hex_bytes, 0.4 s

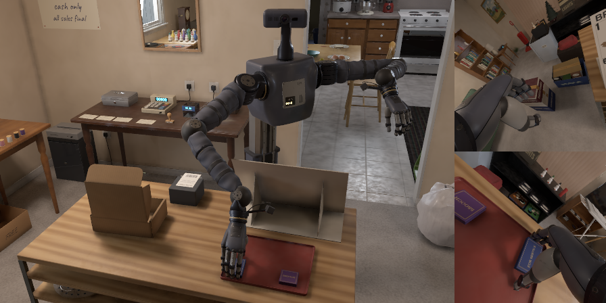R 17 923 1061, 0 100 -1, -23 -1 -97, 96, tips 15 -9 124, 21 102 125, 4 103 125, -12 103 122, -27 100 105. L 638 639 1488, 3 99 -14, -21 14 97, 41, tips 15 -19 124, 21 -75 125, 4 -75 125, -12 -76 122, -28 -77 109. Base. Camera 945, -1 43 90, 100 3 0

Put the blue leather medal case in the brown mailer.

8027E481C800800800009800800800800800800800800800800800800800800800800800800800800800922800800800800800800800800800800800800800800800800800800
